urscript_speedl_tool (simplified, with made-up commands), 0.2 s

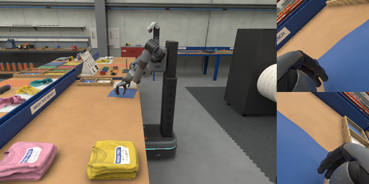R -127 569 1725, -3 100 1, -99 -4 13, 34, tips 17 21 124, 26 71 125, 6 71 124, -15 72 121. L -158 568 1500, -4 100 1, 99 4 -15, 33, tips 17 -22 124, 26 -72 125, 6 -71 124, -15 -72 121. Base. Camera 606, 0 35 94, 100 -1 0

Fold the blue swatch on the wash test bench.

right: speedl(in_tool([0.003, -0.001, 0.019, 0.00, 0.00, 0.00]), a=5)
right: rq_move(166)
right: set_thumb([0.000, 0.000, 0.000])
right: set_index([0.000, 0.000, 0.000])
right: set_middle([0.000, 0.000, 0.000])
right: set_ring([0.000, 0.000, 0.000])
left: speedl(in_tool([0.002, -0.005, 0.024, 0.00, 0.00, 0.00]), a=5)
left: rq_move(167)
left: set_thumb([0.000, 0.000, 0.000])
left: set_index([0.000, 0.000, 0.000])
left: set_middle([0.000, 0.000, 0.000])
left: set_ring([0.000, 0.000, 0.000])
set_base([0.000, 0.000, 0.00])
